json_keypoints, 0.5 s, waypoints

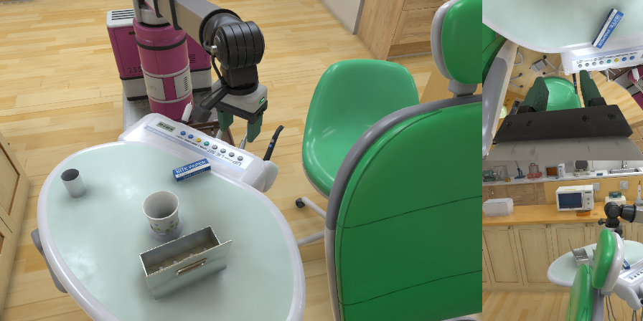R 990 124 1009, 0 1 -100, -70 -71 0, 55. Camera 1565 -8 1507, -69 16 -71, 23 97 0
{"arm": {"points": [990.1, 122.7, 1129.3, 1016.0, 150.4, 1009.4, 963.3, 97.0, 1009.2]}}

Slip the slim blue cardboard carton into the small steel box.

{"arm": {"points": [917.5, 11.2, 1026.3, 954.0, 22.0, 906.5, 881.5, 2.7, 906.1]}}
